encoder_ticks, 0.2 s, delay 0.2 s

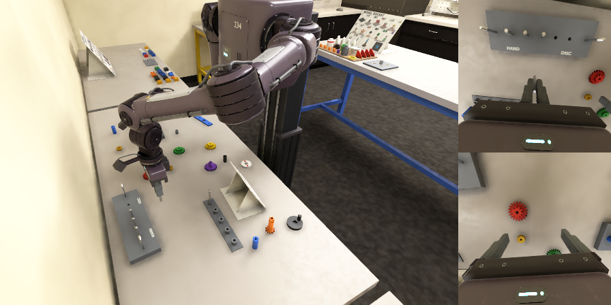R joints -2 -6 -6 105 -26 -105 32, 424 -129 81, 0 0 -100, 0 -100 0, 110. L joints 86 30 -109 91 -70 -4 150, 480 132 116, 0 0 -100, 0 -100 0, 7. Torso joints 826. Base. Camera 574 739 699, -40 -69 -60, -87 50 0
2022,1979,1978,3240,1748,859,2407,110,3029,2394,813,3086,1257,2006,3760,7,826,0,0,2048

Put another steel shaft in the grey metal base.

2022,1978,1978,3242,1748,858,2406,110,3023,2262,822,2868,1249,2067,3687,0,825,0,0,2048
